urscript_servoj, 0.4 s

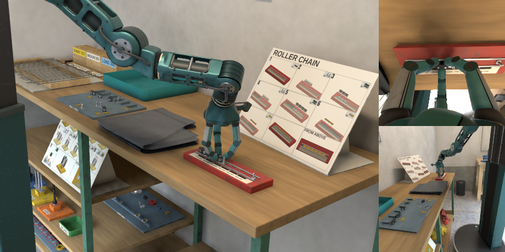R joints 72 43 42 38 -98 72, 292 -449 40, 0 0 -100, -81 -59 0, 16, tips 0 -16 152, 14 8 153, -15 8 153. Torso joints 762. Base. Camera -835 -966 551, 83 45 -33, 49 -87 3
servoj([1.2639, 0.7464, 0.7360, 0.6587, -1.7098, 1.2607])
rq_move(228)
set_thumb([0.000, -0.016, 0.152])
set_index([0.014, 0.008, 0.153])
set_middle([-0.015, 0.008, 0.153])
set_torso([0.762])
set_base([0.000, 0.000, 0.0000])

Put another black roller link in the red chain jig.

servoj([1.2643, 0.7456, 0.7364, 0.6583, -1.7102, 1.2606])
rq_move(214)
set_thumb([0.000, -0.019, 0.152])
set_index([0.017, 0.010, 0.153])
set_middle([-0.018, 0.010, 0.153])
set_base([0.000, 0.000, 0.0002])
